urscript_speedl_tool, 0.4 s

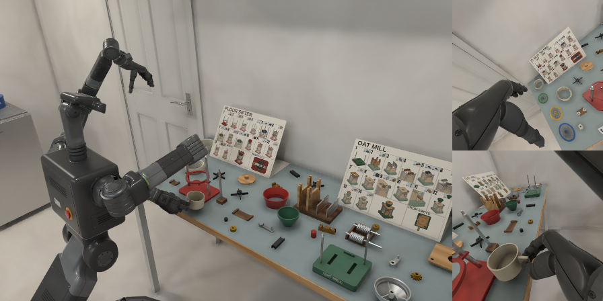R -229 927 1317, 50 67 54, 71 3 -70, 2, tips 13 38 124, 20 54 125, 4 54 126, -10 43 56, -22 42 51. L -423 499 1656, 0 100 0, -70 0 -71, 96, tips 15 12 123, 21 -106 124, 4 -106 125, -13 -107 122, -28 -104 102. Base. Camera 991, -3 46 89, 100 6 0

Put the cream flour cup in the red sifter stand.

speedl(in_tool([-0.005, -0.132, 0.037, 0.06, 0.00, -0.01]), a=5) # right
rq_move(255) # right
set_thumb([0.000, 0.000, 0.000]) # right
set_index([0.000, 0.000, 0.000]) # right
set_middle([0.000, 0.000, 0.000]) # right
set_ring([0.000, 0.000, 0.000]) # right
set_little([0.000, 0.000, 0.000]) # right
speedl(in_tool([0.000, 0.003, -0.001, 0.00, 0.00, 0.00]), a=5) # left
rq_move(0) # left
set_thumb([0.000, 0.000, 0.000]) # left
set_index([0.000, 0.000, 0.000]) # left
set_middle([0.000, 0.000, 0.000]) # left
set_ring([0.000, 0.000, 0.000]) # left
set_little([0.000, 0.000, 0.000]) # left
set_base([0.000, 0.000, 0.000])
